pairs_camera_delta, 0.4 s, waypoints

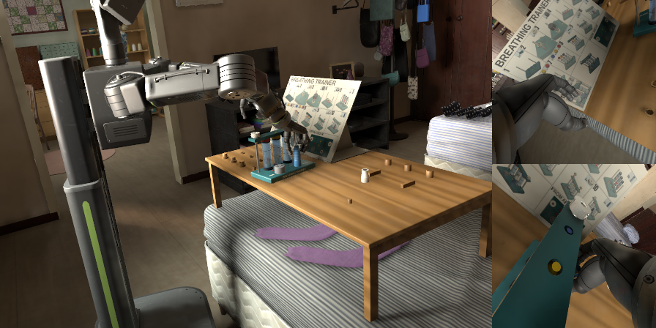R 170 -46 1372, 12 95 30, 90 -23 37, 33, tips 13 16 105, 20 62 105, 5 62 105, -9 34 52, -18 33 48. L 23 -202 1706, 11 94 31, -99 7 11, 43, tips 12 -12 104, 20 -67 105, 5 -67 105, -8 -34 55, -18 -33 50. Base. Camera 698, -10 -94 -31

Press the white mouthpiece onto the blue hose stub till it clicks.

R: position x=-2 y=-20 z=-9 grip=+1 thumb thumb_x=+0 thumb_y=+0 thumb_z=+0 index index_x=+0 index_y=+0 index_z=+0 middle middle_x=+0 middle_y=+0 middle_z=+0 ring ring_x=+0 ring_y=+0 ring_z=+3 little little_x=+0 little_y=+0 little_z=+2 | L: position x=+0 y=+0 z=+0 rotation rx=+0.1 ry=+0.0 rz=+0.0 grip=+1 thumb thumb_x=+0 thumb_y=+0 thumb_z=+0 index index_x=+0 index_y=+0 index_z=+0 middle middle_x=+0 middle_y=+0 middle_z=+0 ring ring_x=+0 ring_y=+0 ring_z=+0 little little_x=+0 little_y=+0 little_z=+0 | base forward=+0 left=+0 turn_left=+0.0
